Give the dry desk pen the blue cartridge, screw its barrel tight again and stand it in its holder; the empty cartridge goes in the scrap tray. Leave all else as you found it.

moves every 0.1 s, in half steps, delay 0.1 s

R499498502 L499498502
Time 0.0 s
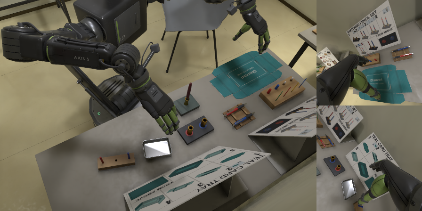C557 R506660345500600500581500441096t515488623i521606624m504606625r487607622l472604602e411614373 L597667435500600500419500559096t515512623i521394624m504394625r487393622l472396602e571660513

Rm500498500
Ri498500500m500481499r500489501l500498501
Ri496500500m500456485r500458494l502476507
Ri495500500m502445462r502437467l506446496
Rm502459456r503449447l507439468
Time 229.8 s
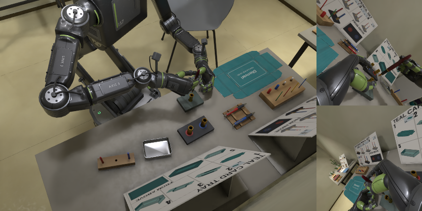C557 R542676400571526565567501426001t515534624i516557625m507545563r490543556l478542551e423659357 L550706411441499419419500559040t515481625i524426625m506426626r490460566l479461560e521718529

hold
L501498502500500500500
hold
L499498502
hold
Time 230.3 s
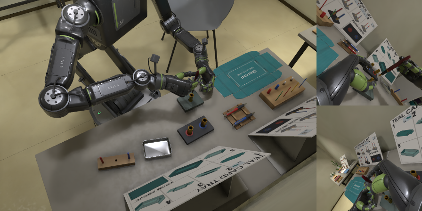C557 R542676399572525565567500426001t515534624i516557625m507545563r490543556l478542551e422661357 L551706411440500420420500560040t515481625i524426625m506426626r490460566l479461560e521717529

hold
R501496504 L499498502
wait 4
R499500502
R497502505501500498500e497518503
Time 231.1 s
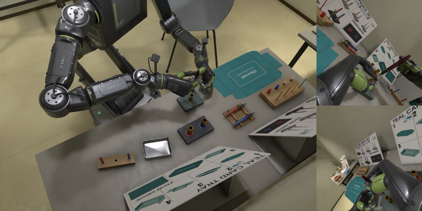C557 R542676400572525565567500426001t515534624i516557625m507545563r490543556l478542551e422661357 L550706411440500420420500560040t515481625i524426625m506426626r490460566l479461560e521717529

R498502507
R498504507e497522505 L499496502
R499504504501500498500
R497508505
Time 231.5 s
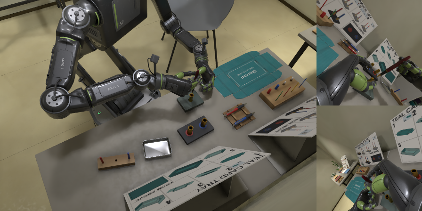C557 R542677400572524565567500426001t515534624i516557625m507545563r490543556l478542551e422665358 L550706411440500420420500560040t515481625i524426625m506426626r490460566l479461560e522718530

R499506502
R499506502501500498500e496520507
R501508502
R501506502
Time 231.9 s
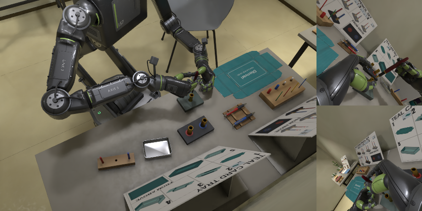C557 R542679401572522565567500426001t515534624i516557625m507545563r490543556l478542551e421668359 L550706412440500420420500560040t515481625i524426625m506426626r490460566l479461560e522718530

R499504502
R499502502
R499500502
hold
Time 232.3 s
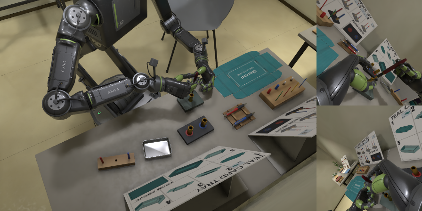C557 R542681401572522566567500426001t515534624i516557625m507545563r490543556l478542551e421670360 L550706411440500420420500560040t515481625i524426625m506426626r490460566l479461560e522718530

hold
R499500502
R499502502
R499506502
R500508500
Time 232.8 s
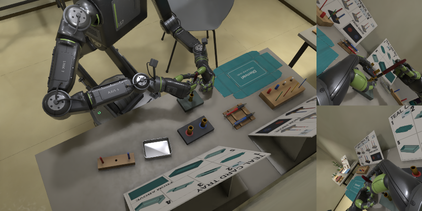C557 R542681401572522566567500426001t515534624i516557625m507545563r490543556l478542551e421671360 L550706411440500420420500560040t515481625i524426625m506426626r490460566l479461560e522718530

R500510500e499514504
R501508502
R501508504e500516506
R501508502
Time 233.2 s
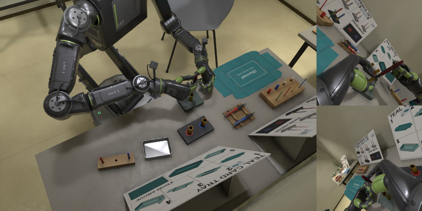C557 R542684401572522565567500426001t515534624i516557625m507545563r490543556l478542551e420673361 L550706411440500420420500560040t515481625i524426625m506426626r490460566l479461560e522718530

R498512501
R499510502
R499508504
R499508502
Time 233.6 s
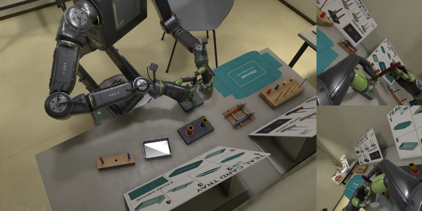C557 R542687401572522566567500426001t515534624i516557625m507545563r490543556l478542551e420676362 L550706411440500420420500560040t515481625i524426625m506426626r490460566l479461560e522718530

R501508502
R501506502
R501504502
R498504501
